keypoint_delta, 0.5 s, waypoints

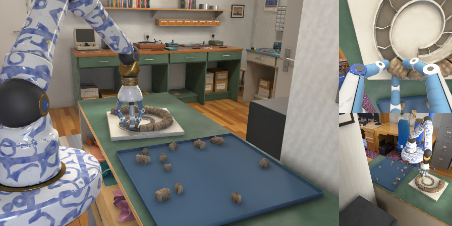R -136 398 1056, 0 100 -1, 96 0 -28, 31, tips 0 -22 146, 21 12 147, -21 12 146. Base. Camera 441, 1 32 95, 100 -2 0

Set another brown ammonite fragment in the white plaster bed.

R504506500514499496485500504t500501500i497499499m502500499 B500500500
